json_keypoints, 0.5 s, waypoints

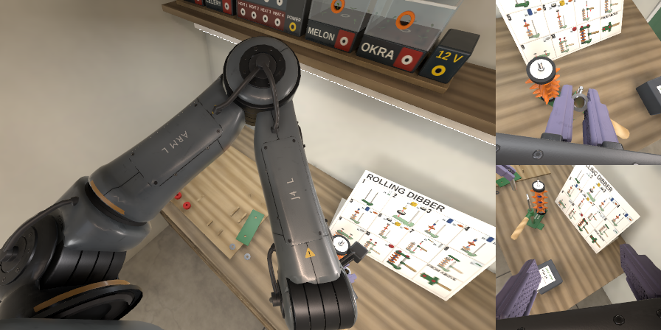R 542 -398 553, 30 66 -69, 94 -10 32, 94. L 440 24 310, 69 -16 -71, -23 -97 0, 17. Base. Camera 200 63 838, 32 52 -79, 85 -53 0
{"right": {"points": [506.0, -477.2, 635.3, 488.3, -392.2, 534.7, 595.8, -403.5, 570.9]}, "left": {"points": [357.9, 42.7, 394.8, 436.3, 5.9, 309.7, 444.6, 41.7, 309.8]}, "base": [0.0, 0.0, 0.000]}

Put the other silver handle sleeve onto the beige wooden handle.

{"right": {"points": [506.3, -477.2, 635.4, 488.7, -392.2, 534.8, 596.2, -403.5, 571.1]}, "left": {"points": [359.9, 37.7, 393.7, 439.3, 5.1, 308.7, 445.5, 31.6, 308.7]}, "base": [0.2, -0.4, 0.000]}
